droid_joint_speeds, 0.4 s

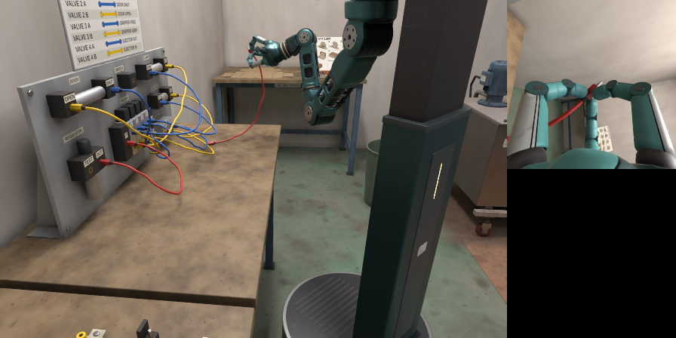R joints 19 34 126 50 -106 35, 629 -35 1138, 99 12 -1, 9 -70 71, 12, tips 0 -16 135, 9 5 134, -14 8 135. Torso joints 586. Base. Camera -507 862 1290, 71 -56 -42, -63 -78 -2

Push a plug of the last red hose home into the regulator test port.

[-0.01, 0.00, -0.03, -0.01, 0.01, -0.01, 1.00, 0.000, 0.000, 0.000, 0.000, 0.000, 0.000, 0.000, 0.000, 0.000, 0.000, 0.001, 0.000, -0.007]
